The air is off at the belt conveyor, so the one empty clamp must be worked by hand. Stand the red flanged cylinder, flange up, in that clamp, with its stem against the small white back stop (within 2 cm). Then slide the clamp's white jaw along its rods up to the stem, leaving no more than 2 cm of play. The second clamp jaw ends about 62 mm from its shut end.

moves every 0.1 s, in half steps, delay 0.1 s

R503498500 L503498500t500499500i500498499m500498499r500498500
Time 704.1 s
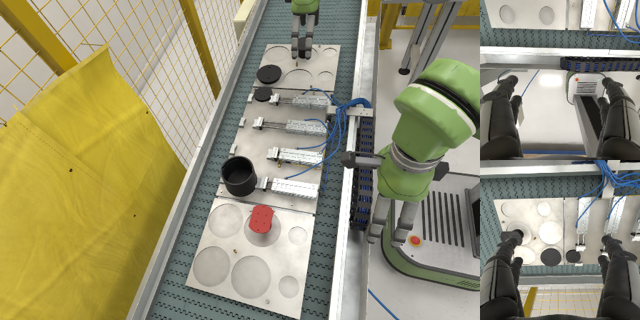C557 R526626426500600500471500404126t518426647i518574647m482574647r482426647e597591413 L544626299500600500529500596126t518574647i518426647m482426647r482574647e618587305

Lt500497500i500485493m500485493r500495501
Lt500483505i500482491m500482491r500481505
Lt500466507i500485492m500485492r500478505
Lt500466506r500478504
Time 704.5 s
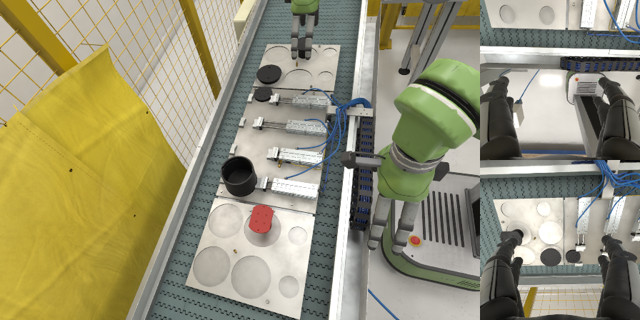C557 R526626426500600500471500404126t518426647i518574647m482574647r482426647e597591413 L544626299500600500529500596126t518557651i518410639m482410639r482559650e618587305

Lt500466502r500478502
Lt500466497r500478500
Lt500471495r500478499
Lt500480494r500479497
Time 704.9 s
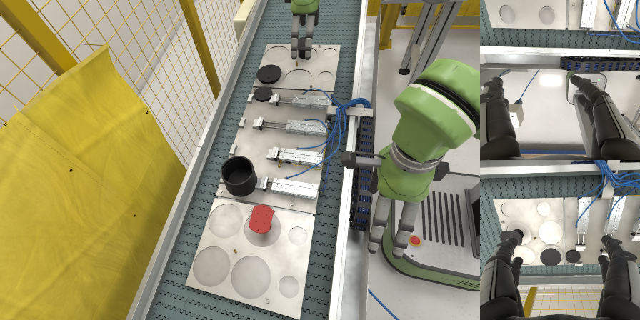C557 R526626426500600500471500404126t518426647i518574647m482574647r482426647e597591413 L544626299500600500529500596095t518518652i518408637m482408637r482536652e618587305

Lt500488495r500479496
Lt500491494r500480495
Lt500490492r500480493
Lt500491491r500484493
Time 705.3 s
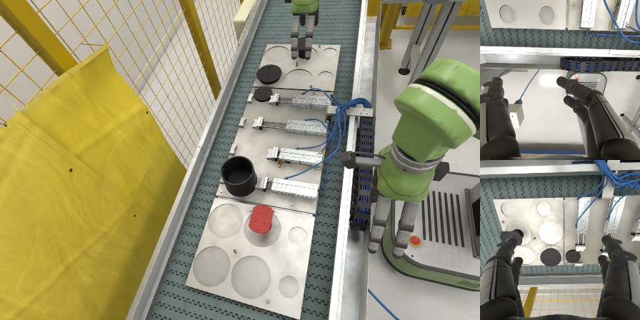C557 R526626426500600500471500404126t518426647i518574647m482574647r482426647e597591413 L544626299500600500529500596075t518498643i518408637m482408637r482509646e617587305

Lr500489494
Lr500492494
Lr500495494
L504498501r500495495
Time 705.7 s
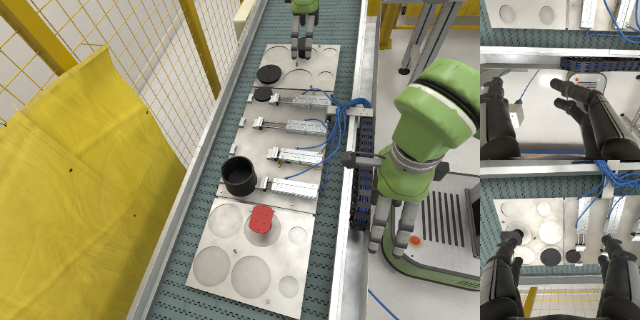C557 R526626426500600500471500404126t518426647i518574647m482574647r482426647e597591413 L544626299500600500529500596069t518493637i518408637m482408637r482496638e617587305

Lr500497496
hold
hold
L497500500500506503500
L490502502500512503500
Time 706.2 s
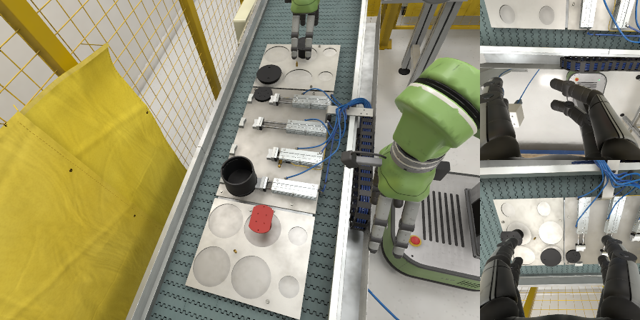C557 R526626427500600500471500404126t518426647i518574647m482574647r482426647e597591413 L544626299500600500529500596069t518493637i518408637m482408637r482493635e618587305

L483508503500520506500e482524499
L475510504499528507500e479532499
L469512504500534508500e476530499
L465512505502536510500e479516499
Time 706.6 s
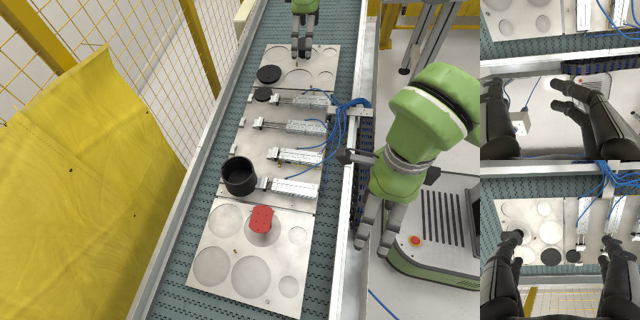C557 R526626427500600500471500404126t518426647i518574647m482574647r482426647e597592413 L540628300497600500542502591069t518493637i518408637m482408637r482493634e615591305

L468514505500538511500e484512499
L468512505499538510500
L468512505499536510500
L466514504500536511500
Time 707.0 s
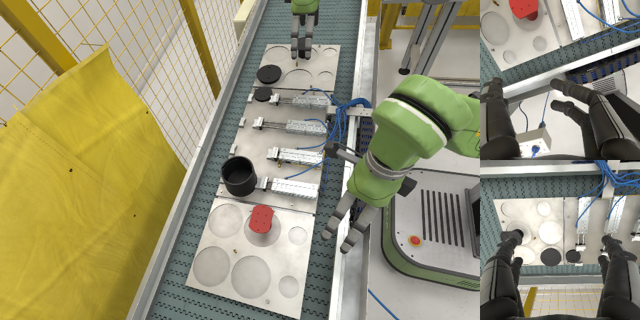C557 R526626427500600500471500404126t518426647i518574647m482574647r482426647e597592413 L531631301490599502567505574069t518493637i518408637m482408637r482493634e610595304

L466516504499536513500
L466518504496536513500
L466520504493536513500
L468524505493536513500
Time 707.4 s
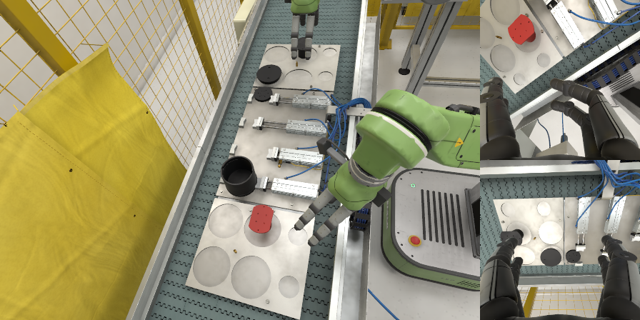C557 R526626427500600500471500404126t518426647i518574647m482574647r482426647e597592413 L524635302484599504582511556069t518493637i518408637m482408637r482493634e607599304

L468526505492536512500
L466524507492536512500
L466524507493536513500
L468526505493536513500
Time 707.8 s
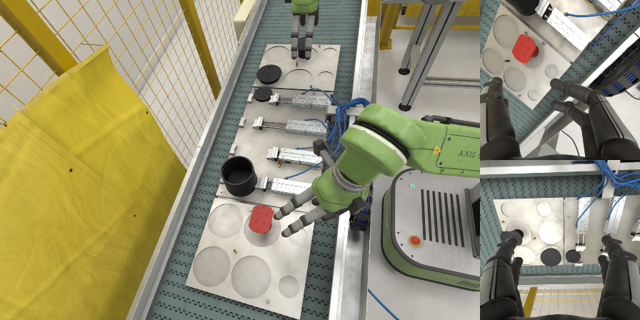C557 R526626427500600500471500404126t518426647i518574647m482574647r482426647e597592413 L515641303477597504593521529069t518493637i518408637m482408637r482493634e603604304

L468524503493536513500
L468524503493536513500
L466524504493536513500
L468526505492536512500
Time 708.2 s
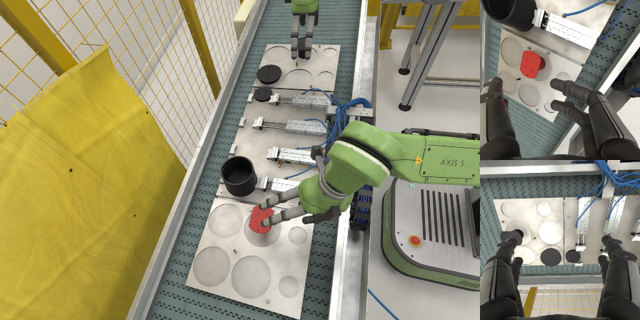C557 R526626427500600500471500404126t518426647i518574647m482574647r482426647e597592413 L509646304471595506596529505069t518493637i518408637m482408637r482493634e602606304

L468524505495534511500
L472522504495530511500
L479516502495524509500
L487510502497516506500
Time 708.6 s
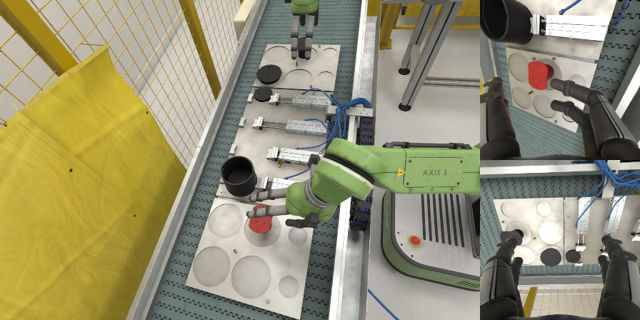C557 R526626427500600500471500404126t518426647i518574647m482574647r482426647e597592413 L501651304466593510591535480069t518493637i518408637m482408637r482493634e599607303

R506496500
hold
L503498500499500501500
L501498501
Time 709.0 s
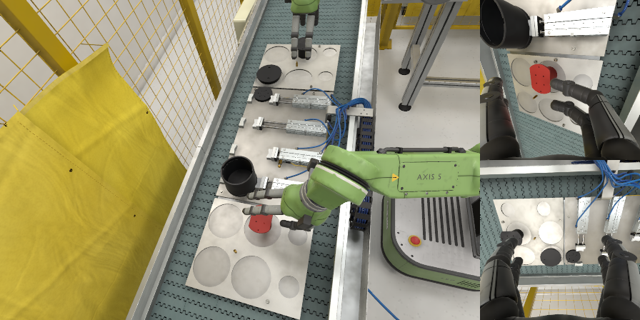C557 R526626426500600500471500404126t518426647i518574647m482574647r482426647e597592413 L499653305464593511589537473069t518493637i518408637m482408637r482493634e598608303

hold
hold
hold
L496512502
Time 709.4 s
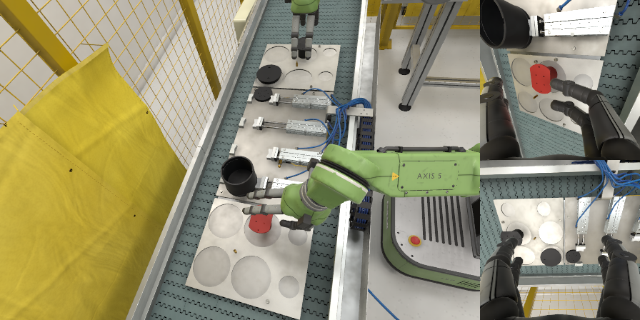C557 R526626426500600500471500404126t518426647i518574647m482574647r482426647e597591413 L499653305464593511589537473069t518493637i518408637m482408637r482493634e598608303

L487530505
L483550506
L482560505
L480554506
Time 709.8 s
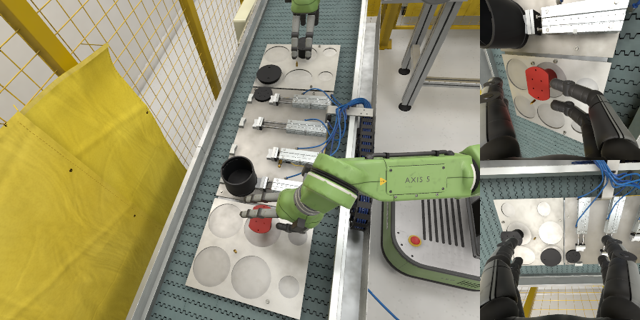C557 R526626426500600500471500404126t518426647i518574647m482574647r482426647e597592413 L495662306465593511589537473069t518493637i518408637m482408637r482493634e595608303

L479538508
L482520508
L489508506
L494500503
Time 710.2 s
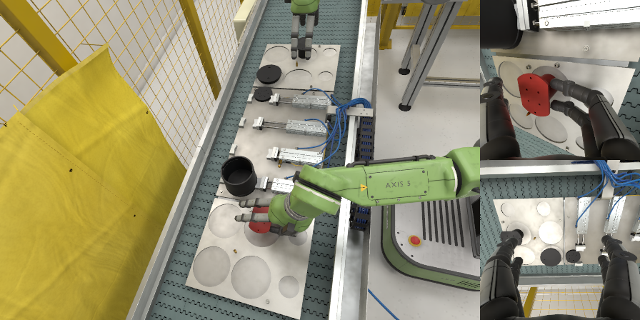C557 R526626426500600500471500404126t518426647i518574647m482574647r482426647e597592413 L491668307464593511589537473069t518493637i518408637m482408637r482493634e591607304

hold
hold
hold
Li500510506m500510506
hold
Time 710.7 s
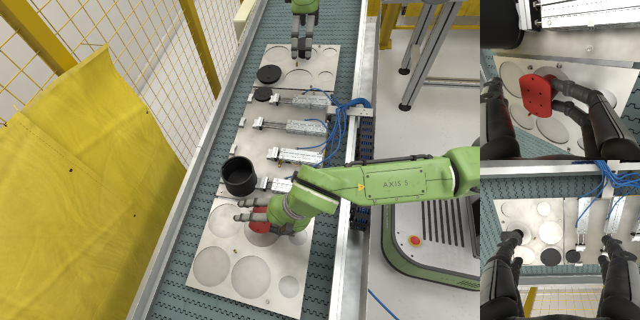C557 R526626426500600500471500404126t518426647i518574647m482574647r482426647e597592413 L491668307464593511589537473068t518493637i518409638m482409638r482493635e591607304

Li500515508m500515508
Li500521509m500521509
Li500521508m500521508
Li500518506m500518506
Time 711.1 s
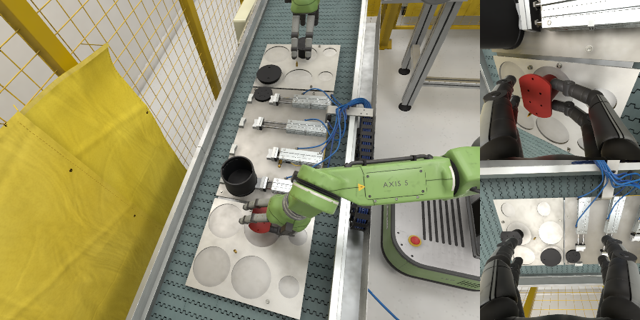C557 R526626426500600500471500404126t518426647i518574647m482574647r482426647e597592413 L491668307464593511589537473050t518493637i518427648m482427648r482493635e591607304

Li500514503m500514503
Li500517503m500517503r500498499
Li500519503m500519503r500496498
Li500522503m500522503r500492496
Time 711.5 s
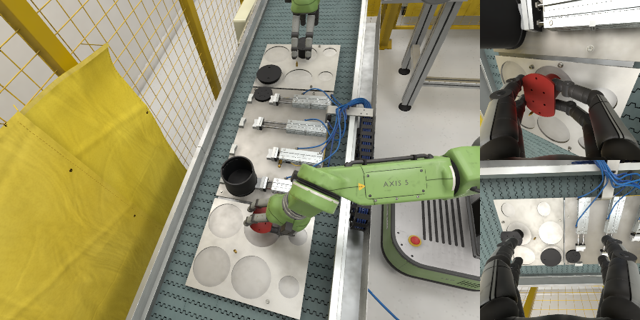C557 R526626426500600500471500404126t518426647i518574647m482574647r482426647e597592413 L490667307464593511589538473038t518494638i518440651m482440651r482497637e591607304

Lt500498499i500522502m500522502r500489493
Lt500498499i500522502m500522502r500486490
L507506501t500498501i500522502m500522502r500485489
L507490501
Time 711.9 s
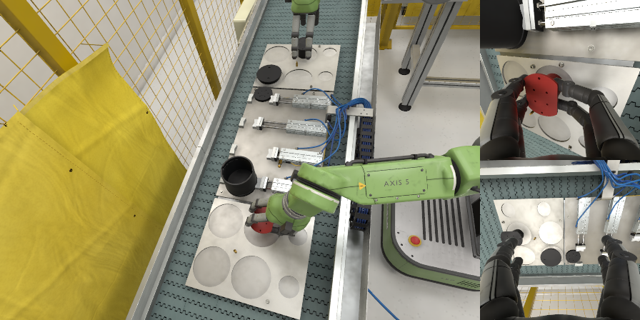C557 R526626427500600500471500404126t518426647i518574647m482574647r482426647e597591413 L490667307463592510589538473035t519495639i518444651m482443651r482498638e591607304

L504468501
L501430501t499495495m500517502r500493496
L501402501t499491491m500516501r500489492
L503404500t498490490i500515501m500514501r500485489
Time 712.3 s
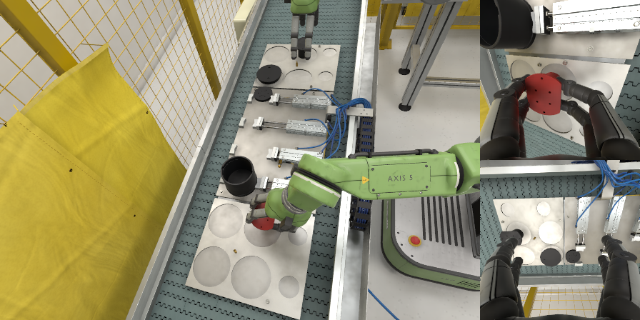C557 R526626426500600500471500404126t518426647i518574647m482574647r482426647e597591413 L491655307464593511589538473034t519498641i518449652m482448652r482499638e591605304

L503426500i500512500m500512500
L503458500i500512501r500484489
Lt499491494i500513501r500485488
hold
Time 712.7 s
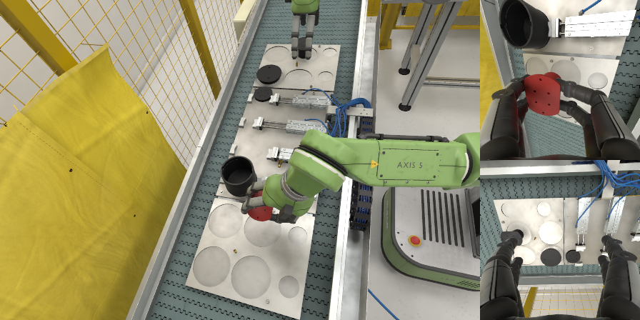C557 R526626426500600500471500404126t518426647i518574647m482574647r482426647e597592413 L491645307464593511589537473034t518497638i518447651m482446651r482498637e590602304

hold
L498496517
L493494540
L487492570
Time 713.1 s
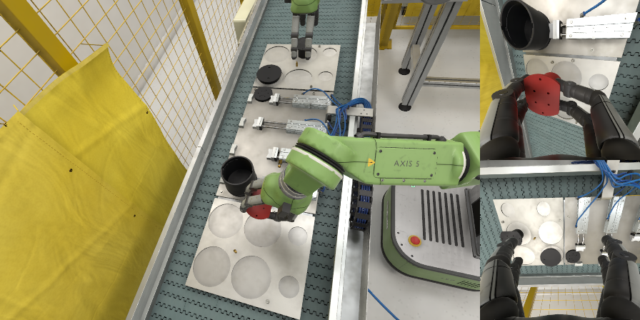C557 R526626426500600500471500404126t518426647i518574647m482574647r482426647e597592413 L490645309464593511589537473034t518496638i518447651m482446651r482497636e589602304

L482492593
L478494605
L475494608
L477494610501500501500
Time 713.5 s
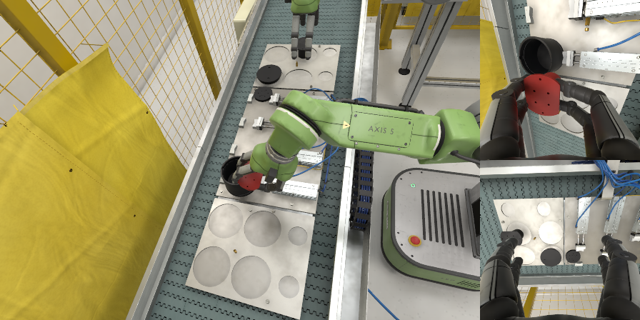C557 R526626426500600500471500404126t518426647i518574647m482574647r482426647e597592413 L485645329464593510589537473034t518496638i518447651m482446651r482497636e585599311

L478498608
L479502604
L482510598
L491532582
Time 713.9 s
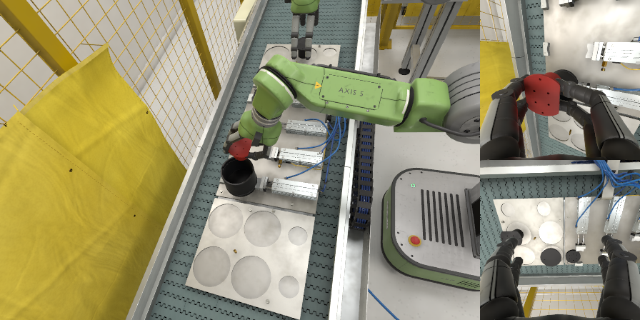C557 R526626427500600500471500404126t518426647i518574647m482574647r482426647e597592413 L479646353465593510589537473034t518496638i518447651m482446651r482497636e576591324

L498554564
L503568544
L502566527
L499556513
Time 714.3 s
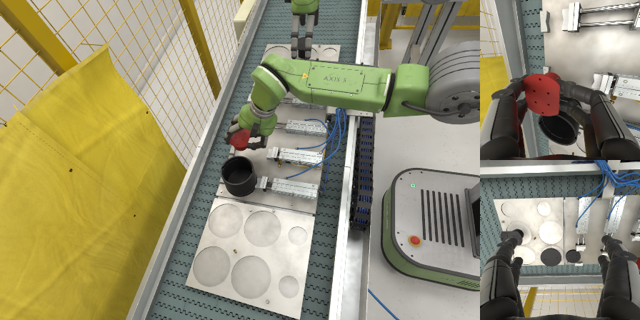C557 R526626427500600500471500404126t518426647i518574647m482574647r482426647e597592413 L479657364465593510589537473034t518496638i518447651m482445651r482497636e573589329

L496542504
L496524502
L497512500
L499506499
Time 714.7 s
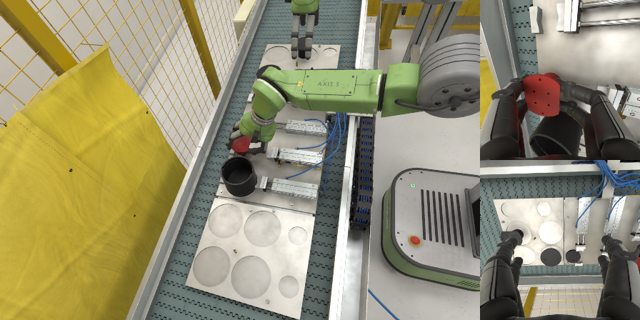C557 R526626426500600500471500404126t518426647i518574647m482574647r482426647e597592413 L478665365464593511589537473034t518496638i518447651m482446651r482497636e570587331

hold
hold
Lt500507504i500492499m500492499r500508506
Lt500512507i500492500m500492500r500512508
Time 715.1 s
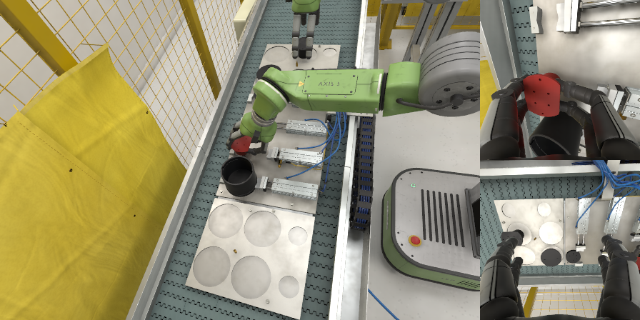C557 R527626427500600500471500404126t518426647i518574647m482574647r482426647e597591413 L478665365464593511589538473034t518496638i518447651m482446651r482498635e570587331

Lt500517509i500484497m500484497r500515508
Lt500514506i500483495m500484495r500516506
Lt500503502i500480493m500481493r500506505
Lt500496499i500480491m500482492r500498503
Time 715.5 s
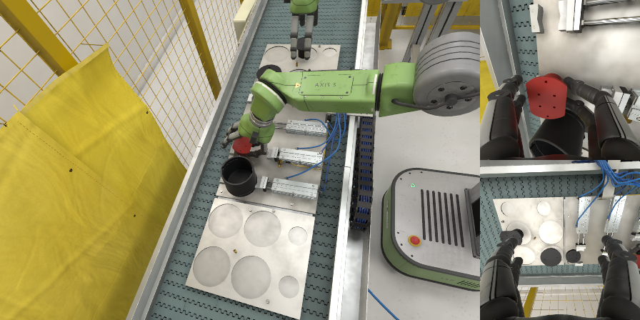C557 R526627427500600500471500404126t518426647i518574647m482574647r482426647e597592413 L476666366464593511589538473072t518514647i518426647m482427647r482515645e569586331

L506496497t500494499i500482491m500484493r500494501
Li500488493m500487493r500494500
R503498500 Li500493495
L504498498
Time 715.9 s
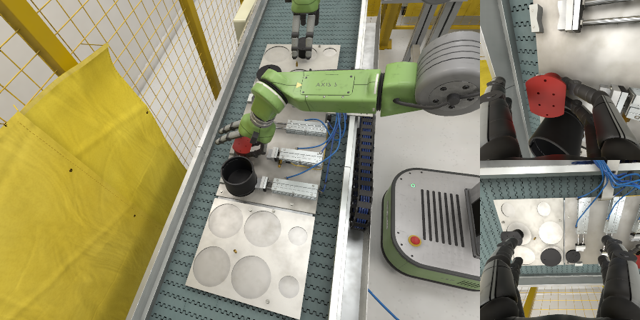C557 R526626427500600500471500404126t518426647i518574647m482574647r482426647e597592413 L477666365464593511589538473083t518508646i518409638m482410639r482509647e569586331

Lm500498498
hold
hold
hold
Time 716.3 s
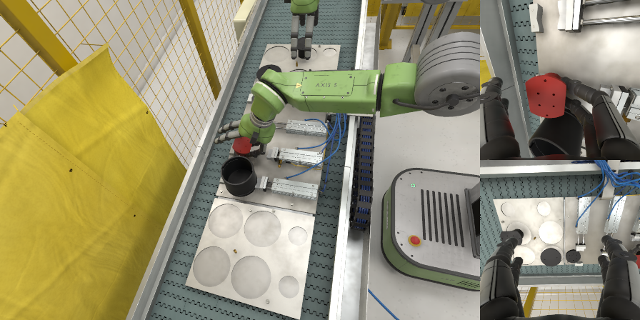C557 R526626427500600500471500404126t518426647i518574647m482574647r482426647e597591413 L477666365464593511589538473084t518508646i518408637m482408637r482508647e569586331

hold
L506496497
hold
hold
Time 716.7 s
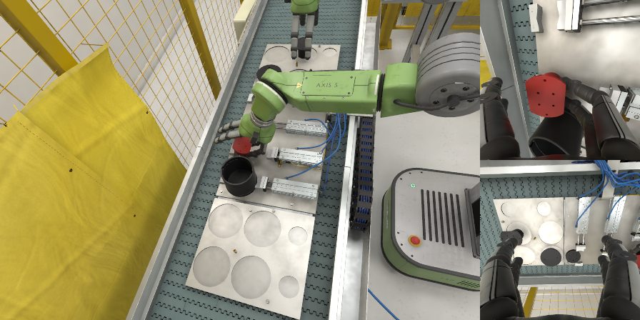C557 R526626427500600500471500404126t518426647i518574647m482574647r482426647e597591413 L477666365464593511589538473085t518508646i518408637m482408637r482508647e570587331

hold
L507500498
L513502498
L516502498
L513500498
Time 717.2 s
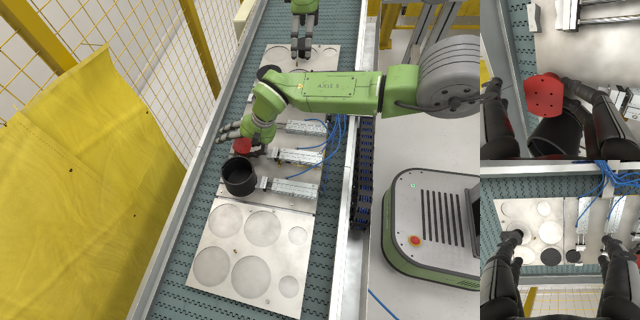C557 R526626427500600500471500404126t518426647i518574647m482574647r482426647e597591413 L478666365464593511589537473085t518508646i518408637m482408637r482508647e571589331

L510500498
hold
hold
hold
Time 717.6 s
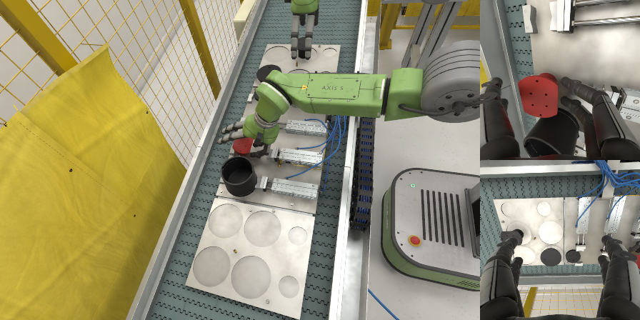C557 R526626427500600500471500404126t518426647i518574647m482574647r482426647e597591413 L479667365464593511589538473085t518508646i518408637m482408637r482508647e572590330

Lt500485491i500512507m500512507r500489494
Li500514508m500515508
Li500520510m500520510r500491494
Li500521508m500521508r500494494
Li500521507m500521507r500495495
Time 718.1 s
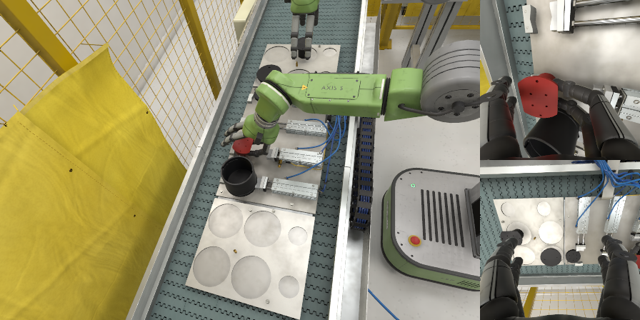C557 R526626427500600500471500404126t518426647i518574647m482574647r482426647e597591413 L479667365464593511589538473054t518494638i518424646m482424646r482498641e572590330

Li500519505m500519505r500496495
Li500515503m500515503
Lt501498499i500518502m500516502r500497496
Lt501496498i500520502m500519502r500494494
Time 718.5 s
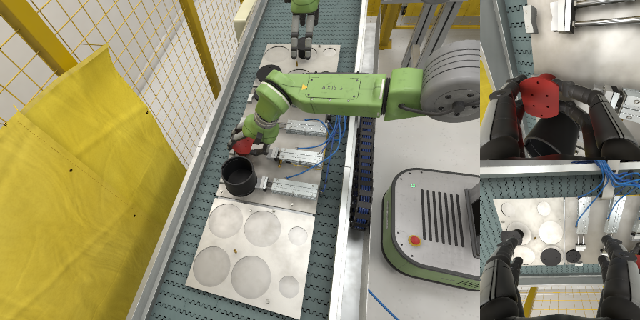C557 R526626427500600500471500404126t518426647i518574647m482574647r482426647e597591413 L479666365464593511589538473037t518495638i518442651m482442651r482496637e572590330

Li500522502m500521502r500491492
Lt501495499i500522501m500522501r500488490
Lt500494499i500522501m500522501r500485489
Lt499492498i500521500m500521500
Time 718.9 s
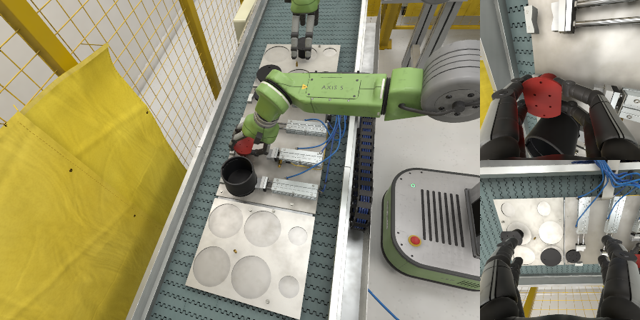C557 R526626427500600500471500404126t518426647i518574647m482574647r482426647e597591413 L479666365464592511589538473031t520496641i518450651m482450651r482499637e572590330

L507498498
L508492497
L510492495r500492496
L511494494r500487493
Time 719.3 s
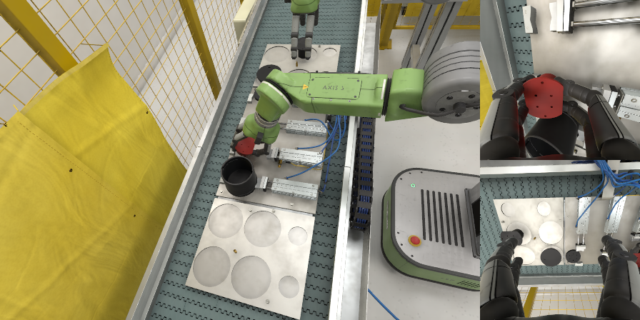C557 R526626427500600500471500404126t518426647i518574647m482574647r482426647e597591413 L480666365464593511589537473028t519497643i518453651m482453651r482499637e573590330

L511502494t499490495r500486492
L506504497t499490494i500515500m500515500r500485490
Lr500484488
hold
